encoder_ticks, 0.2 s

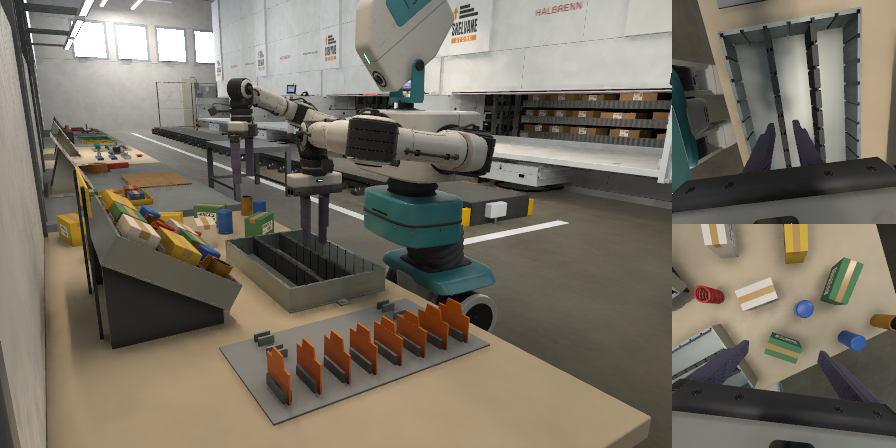R joints 119 68 -100 104 -75 104 -114, 412 -367 1037, 0 0 -100, -50 -87 0, 128. L joints 98 19 -91 116 97 -88 13, 334 25 929, 0 0 -100, 99 12 0, 32. Torso joints 330. Base. Camera 747 1058 1259, -40 -88 -25, -91 41 1
3407,2825,910,3226,1191,3236,749,128,3162,2269,1010,3366,3153,1047,2194,32,330,0,0,2048

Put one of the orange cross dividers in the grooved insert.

3407,2825,910,3227,1191,3236,750,128,3168,2383,1017,3435,3163,1035,2150,28,330,0,0,2048
